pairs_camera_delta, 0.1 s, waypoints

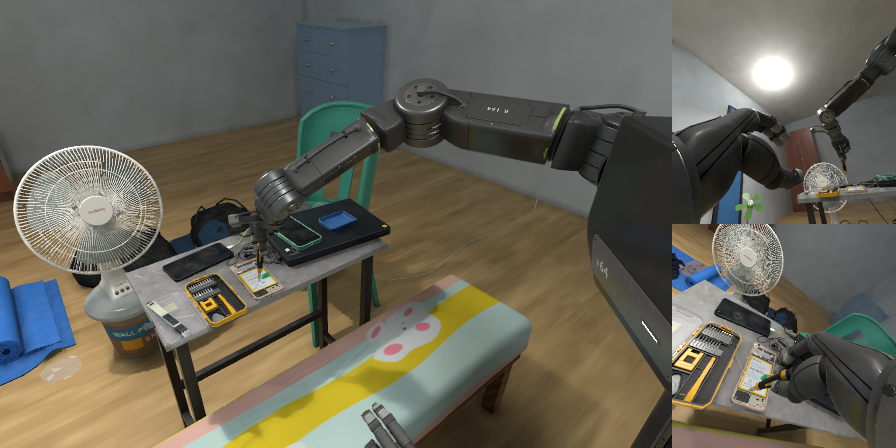R -159 52 865, -8 85 52, -37 -50 78, 6, tips 12 30 104, 19 48 105, 5 49 104, -9 36 47, -18 35 42. L 60 261 530, -44 -27 86, 43 77 46, 40, tips 13 -13 104, 20 -66 105, 5 -66 105, -9 -34 56, -18 -33 50. Camera 602, 0 -87 -50

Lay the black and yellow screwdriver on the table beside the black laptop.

R: position x=+34 y=-6 z=+32 rotation rx=-7.3 ry=-8.4 rz=+9.1 grip=-6 thumb thumb_x=+2 thumb_y=+17 thumb_z=-6 index index_x=-2 index_y=-9 index_z=-3 middle middle_x=-1 middle_y=-9 middle_z=-4 ring ring_x=+1 ring_y=-2 ring_z=+1 little little_x=+0 little_y=+0 little_z=+0 | L: position x=+0 y=+0 z=+0 rotation rx=-0.1 ry=+0.0 rz=+0.0 grip=-1 thumb thumb_x=+0 thumb_y=+0 thumb_z=+0 index index_x=+0 index_y=+0 index_z=+0 middle middle_x=+0 middle_y=+0 middle_z=+0 ring ring_x=+0 ring_y=+0 ring_z=-1 little little_x=+0 little_y=+0 little_z=+0
